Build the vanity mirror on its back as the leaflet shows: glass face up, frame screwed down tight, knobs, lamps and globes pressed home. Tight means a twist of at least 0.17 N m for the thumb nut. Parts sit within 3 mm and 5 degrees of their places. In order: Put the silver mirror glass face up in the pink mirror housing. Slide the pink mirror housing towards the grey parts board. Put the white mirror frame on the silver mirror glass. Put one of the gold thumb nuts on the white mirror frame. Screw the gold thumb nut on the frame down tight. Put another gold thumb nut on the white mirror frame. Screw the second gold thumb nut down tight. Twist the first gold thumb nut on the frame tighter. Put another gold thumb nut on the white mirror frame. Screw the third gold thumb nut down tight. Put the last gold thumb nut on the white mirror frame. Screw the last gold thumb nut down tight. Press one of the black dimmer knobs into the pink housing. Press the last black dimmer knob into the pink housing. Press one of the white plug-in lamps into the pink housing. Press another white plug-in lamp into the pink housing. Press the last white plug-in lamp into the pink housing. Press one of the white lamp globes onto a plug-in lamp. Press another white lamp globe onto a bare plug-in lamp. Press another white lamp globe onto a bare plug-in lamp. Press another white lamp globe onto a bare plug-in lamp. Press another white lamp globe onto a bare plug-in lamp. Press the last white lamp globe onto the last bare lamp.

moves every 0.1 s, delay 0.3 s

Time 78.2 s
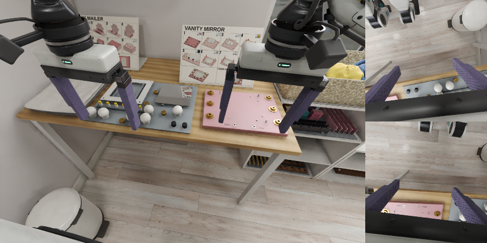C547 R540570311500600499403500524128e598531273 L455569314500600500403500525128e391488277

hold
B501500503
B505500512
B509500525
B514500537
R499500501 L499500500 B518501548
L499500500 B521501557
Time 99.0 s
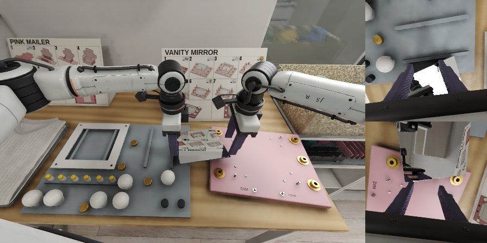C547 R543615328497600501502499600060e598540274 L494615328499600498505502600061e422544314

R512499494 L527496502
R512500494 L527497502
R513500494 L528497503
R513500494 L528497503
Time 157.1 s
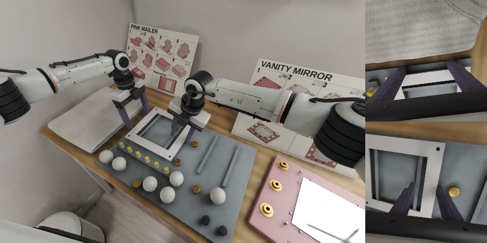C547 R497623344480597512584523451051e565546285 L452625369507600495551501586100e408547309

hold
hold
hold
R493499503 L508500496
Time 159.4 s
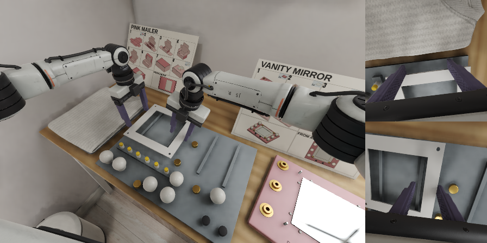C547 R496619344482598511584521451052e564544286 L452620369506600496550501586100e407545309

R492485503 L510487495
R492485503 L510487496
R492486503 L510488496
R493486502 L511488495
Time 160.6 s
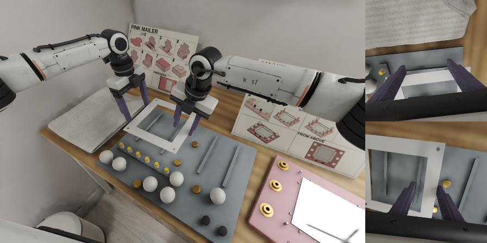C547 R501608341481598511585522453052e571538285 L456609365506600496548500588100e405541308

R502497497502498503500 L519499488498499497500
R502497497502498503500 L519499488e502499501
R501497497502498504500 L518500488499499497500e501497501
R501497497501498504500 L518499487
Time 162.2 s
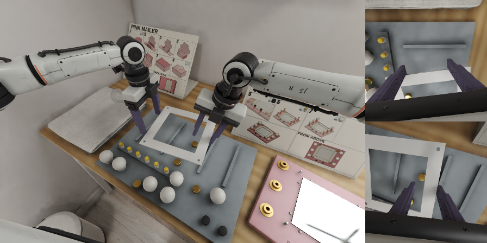C547 R518608331480598509590522463052e590538278 L470609350506600497538501592100e405541309

R499498497 L517498490
R497497499 L514499492499500497500
R494497500502499503500 L512499494
hold
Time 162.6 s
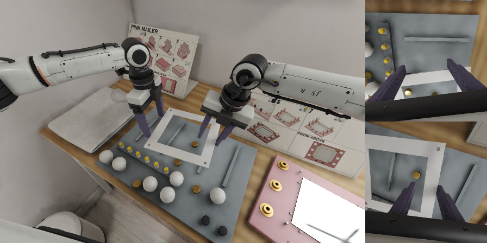C547 R522608329480598508591522465052e593538276 L474609347506600497536501593100e406541309

hold
R491498502501500503500
hold
R491497502
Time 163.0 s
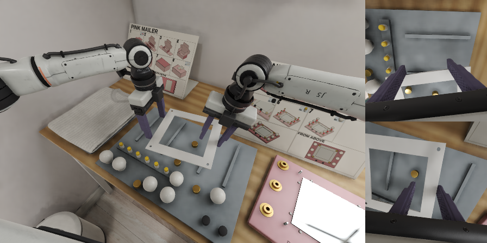C547 R523608328480598508591522465052e595538276 L475609346506600497536501593100e407541309

hold
R493497501 L511498495499500496500
R495497500 L513499493
R498497498502498504500 L515499491499499497500
R500497497 L517499489
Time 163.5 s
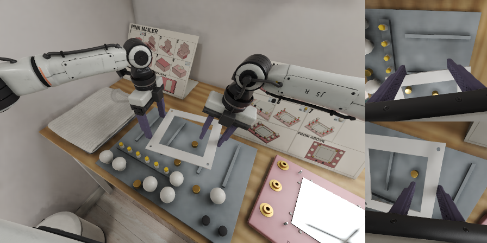C547 R523608328480598508591521465052e595538276 L475609346506600497536501593100e407541309

R500498496501498503500 L518498488500499497500
R500498496501498503500 L518498488499499497500
R501497496501498503500 L519498488499499497500
R501497496501498503500 L519499488499499497500
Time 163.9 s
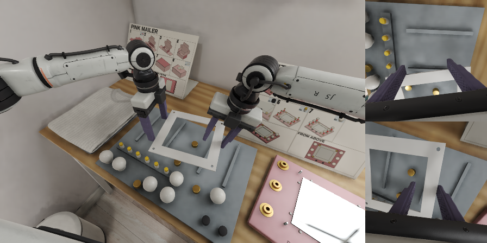C547 R526608327479598508592522467052e597538274 L477609344506600497534501594100e407541309

R500497497502498504500 L518499488499499496500
R500498497502498504500 L518499489499499496500
R500498496501498503500 L519498488499499497500e505498502
R501498496501498503500 L519498488499499497500e507497503
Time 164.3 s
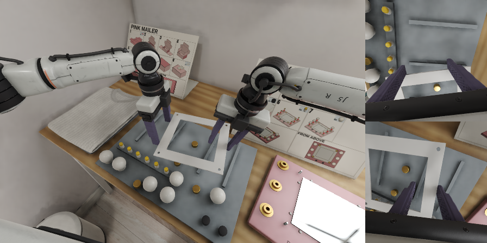C547 R531608324479598507593522470052e602538271 L482609339506600498531500595100e409541310

R500498496 L519498489499499496500
R500498496501498504500 L518499488499499496500
R500497496 L518498489499499496500
R500498495501498503500 L518499489499499497500
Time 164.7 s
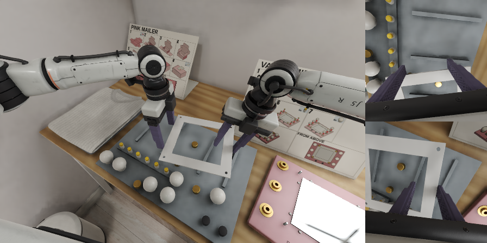C547 R534608322480598507593521472052e605538269 L485610336506600498529500596100e411541311

R500499496501498503500 L518499489499499497500
R500499496501498504500 L518498489499498497500
R500498496502498504500 L518498488
R500498495502498504500 L518498489500499496500
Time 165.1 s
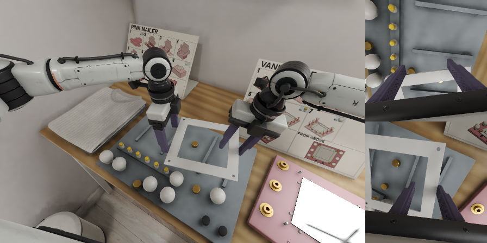C547 R539608319480598506594521474052e609538265 L489610332506600498527500596100e414541312

R500498496501498503500 L518498489500499496500
R499498496501498503500 L518498489499499496500
R499498496501498504500 L518498489499499497500
R500498496501498504500 L519498489499498497500
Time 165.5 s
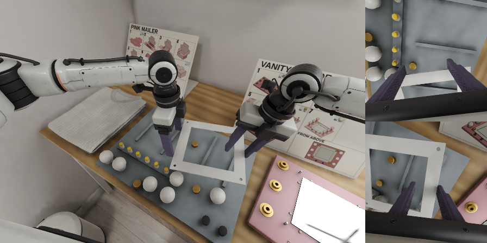C547 R542608317479598506595522476052e612538262 L493610329506600498524500597100e415541312

R500498496501498503500 L519499489
R499498495501498503500 L518499490499499496500
R497498496501498504500 L516498492
R496498498 L515497493500499496500
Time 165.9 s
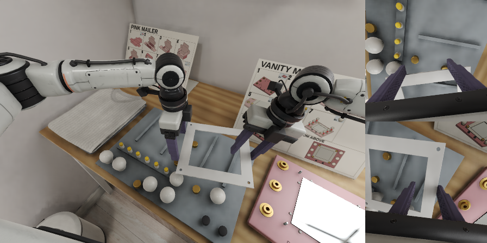C547 R547608314479598505595521479052e615538259 L497610325506600498521500598100e419542313

hold
R491498500
hold
hold
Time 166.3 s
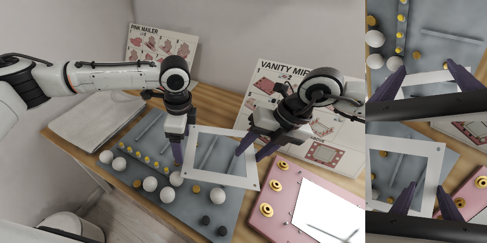C547 R549608313479598505596522480052e617538256 L499610323506600499520500598100e421542314

B500500499
B500500492
B500500480
B500500466
R491498500 L511498498 B500500453
B500500442
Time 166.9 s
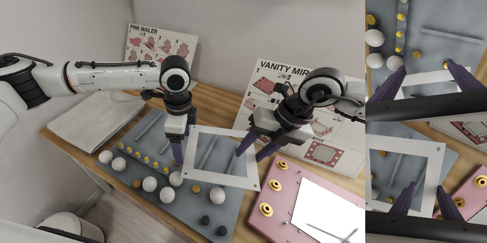C547 R549608313479598505596522480052e617538255 L499610323506600499520500598100e422542315

R491498500 B500500435
L510498497 B500500431
B500500429
L510498498 B500500430
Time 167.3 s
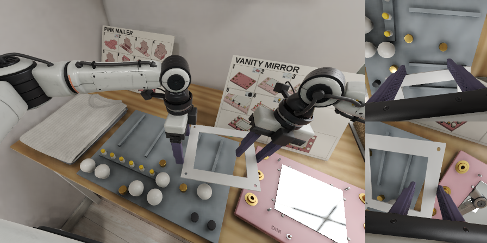C547 R550608313479598505596522480052e618538253 L499610323506600498521500598100e424542316

B500500435
L510498498499500496500 B500500443
L509498498 B500500453
B500500464
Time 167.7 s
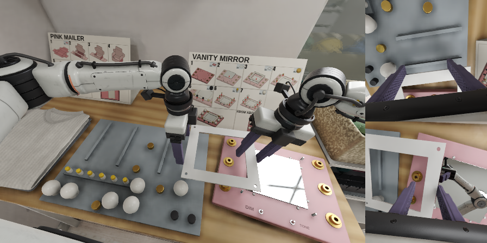C547 R550608312479598505596522480052e618538253 L499610323506600498521500598100e424542316

B500500478
hold
R489498502 L508498498
hold
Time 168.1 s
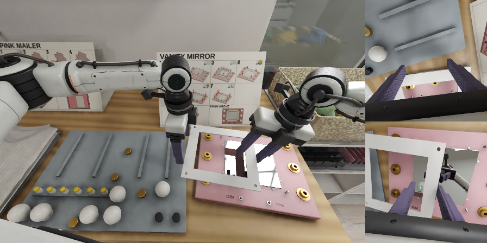C547 R550608312479598505596522480052e617538255 L499610323506600498521501598100e422542314

hold
hold
R493498501 L512498497
R495498502 L515499497
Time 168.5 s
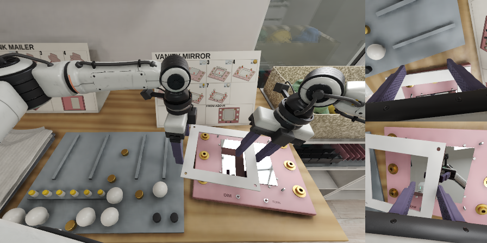C547 R549608313479598505596522480052e617538256 L499610323506600498521501598100e421542314

R499499502501499503500 L518499498500499496500
R501499502 L520499498
R502500502501499504500 L521499498
R502500502 L522499498
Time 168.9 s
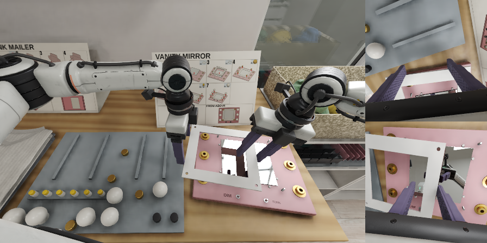C547 R551608313479598505596522481052e617538255 L501610323506600498520501598100e423542314

R502499502501499504500 L522499498500499497500
R502499502501498504500 L521499498
R502499502 L521498498500499496500
R502499502 L521498498
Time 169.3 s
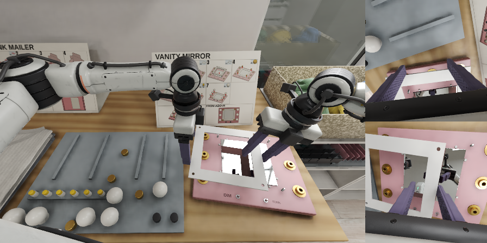C547 R555609313479598505596522481052e619539253 L505610323506600498519501598100e427543315

R503499502501499503500 L521499498
R503500502 L522499498500499496500
R502500502 L522499498
R502499502 L521499498
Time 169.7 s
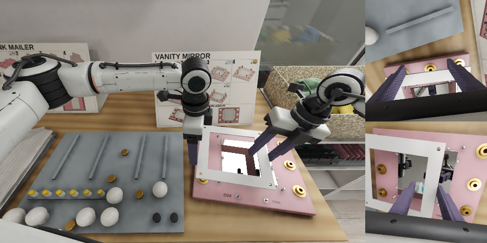C547 R561609314478598504596522483052e621539251 L510611322506600498518500598100e432543315

R502499502501498504500 L521499498499499496500
R502500502 L522499498
R502500502 L522498499500499496500
R502500502500499503500 L522498499
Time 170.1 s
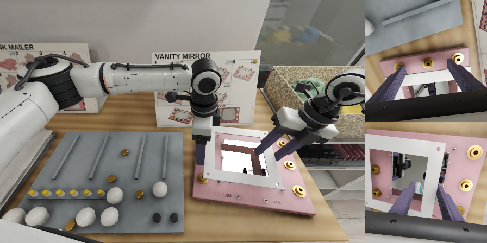C547 R566609314479598504596522483052e622539249 L515611322506600499517500598100e437543316

R502500502 L522499498500499496500
R501502501 L521501498
R499503501501499504500 L518502498
R496504501 L515503498
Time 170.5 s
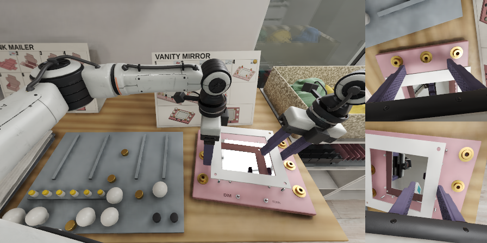C547 R571610315479598504596522485052e623540247 L521612323506600498516501599100e442544316

R493505501 L513504498
R492506501 L512505498
R491505500 L511504498
R491504500 L511501498
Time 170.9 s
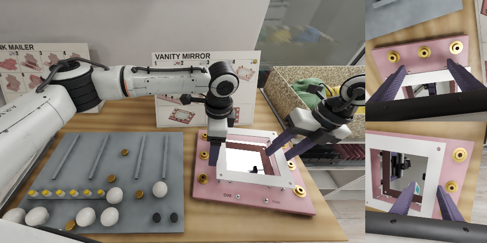C547 R575612315478597504596522485052e624541245 L525614322506600498516501599100e446545315

R490502501501499503500 L510499498
R490500501
hold
hold
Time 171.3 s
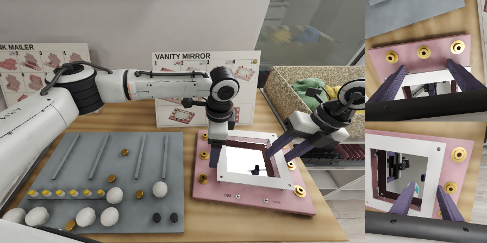C547 R576614315478598504596522485052e624541245 L525616323506600498516501599100e447546315

L510498498
R489500501 L509499498
R489502501 L509500498
R489503500 L509500497
R489503500501499504500 L509501497500499497500
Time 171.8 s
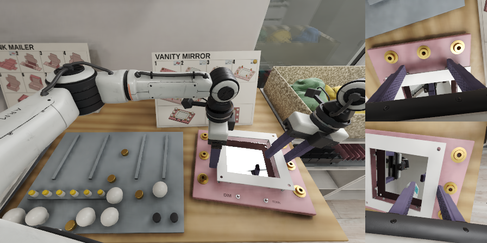C547 R576614315479598504597522485052e624541245 L525616323506600499516500599100e447546315

R489503501 L509501497
R489503501 L509501498
R488503501500499505500 L508501498
R488503500 L508501498
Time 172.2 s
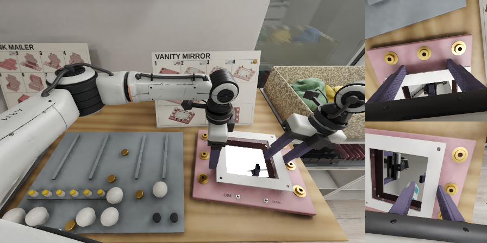C547 R575616315478598504596522486052e624542245 L525618322505600499515500599100e447547315

R489502500 L508501498500500497500
R489501500 L509500498
R489501501 L509500498500499497500e502498500
hold
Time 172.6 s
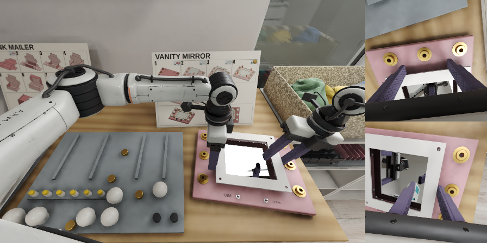C547 R575618315477597504596523486052e623543245 L524619322505600499515500599100e447548315

L509497498
hold
hold
R490499500 L509498498
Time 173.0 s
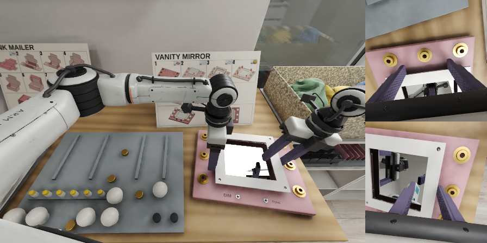C547 R575619315477597504596523486052e623544246 L524620322505600499515500599100e447547315

hold
R490500500 L509499498
R489501500 L509500498
hold
R490500500 L509500498499500497500
R490500500
R490501500 L509500498
